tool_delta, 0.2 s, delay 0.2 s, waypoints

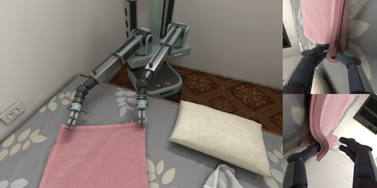R -400 704 401, -12 24 -96, 57 -78 -26, 48, tips 0 -33 145, 12 32 147, -12 32 146. L 10 737 446, 0 60 -80, 0 80 60, 0, tips 0 11 146, 12 -6 147, -12 -7 147. Camera 775, 1 73 69, 100 -1 0

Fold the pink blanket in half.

R498500501501500504491t500505500i500495500m500495500 L499500499500500500500t500469482i500523488m500524487
